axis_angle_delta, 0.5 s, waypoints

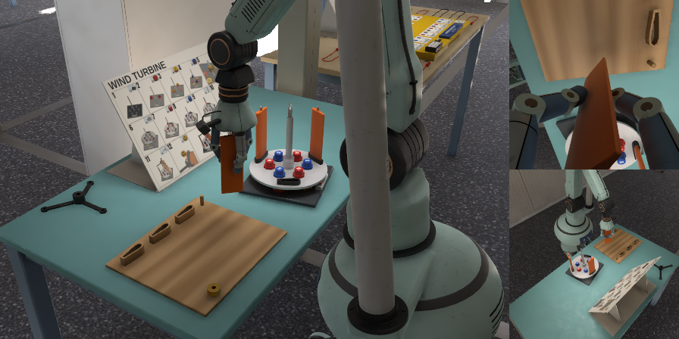R 285 -22 163, -1 3 -100, 77 -64 -2, 5, tips 0 -16 146, 6 4 145, -7 5 145. Base. Camera -242 794 713, 44 -75 -50, -86 -50 0

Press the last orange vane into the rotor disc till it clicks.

position: -5.6 -12.0 -0.5; rotation: 0.02 0.06 -1.00 20.4; gripper: 0.0; thumb: 0.0 1.7 -0.9; index: -0.4 -1.2 -0.5; middle: 0.5 -1.4 -0.7
base: 0.0 0.0 0.0
